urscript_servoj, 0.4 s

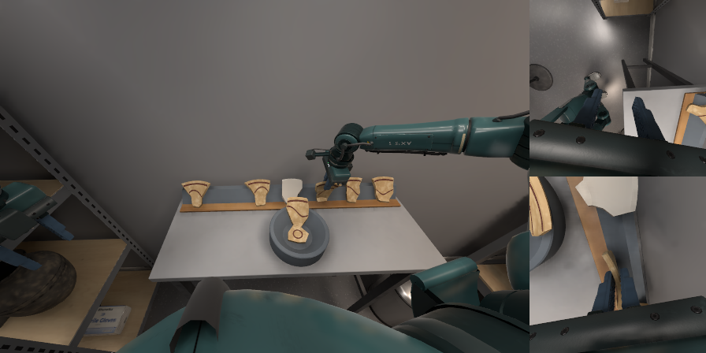R joints 104 62 -122 101 -95 63 -37, 482 -349 95, 17 -4 -99, 96 -22 17, 10. L joints -36 110 37 121 -76 81 -78, 366 330 212, 0 -1 -100, 87 -49 1, 47. Torso joints 449. Base. Head -15 42. Camera 109 -22 534, 72 -19 -67, -26 -97 0
servoj([1.8195, 1.0749, -2.1353, 1.7585, -1.6586, 1.1025, -0.6479]) # right
rq_move(231) # right
servoj([-0.6233, 1.9223, 0.6448, 2.1126, -1.3248, 1.4127, -1.3556]) # left
rq_move(147) # left
set_torso([0.449])
set_base([0.000, 0.000, 0.0000])
set_head([-0.2640, 0.7335])

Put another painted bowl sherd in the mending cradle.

servoj([1.9420, 1.0922, -2.1368, 1.8374, -1.5948, 1.2550, -0.6918]) # right
rq_move(255) # right
set_head([-0.2627, 0.7317])
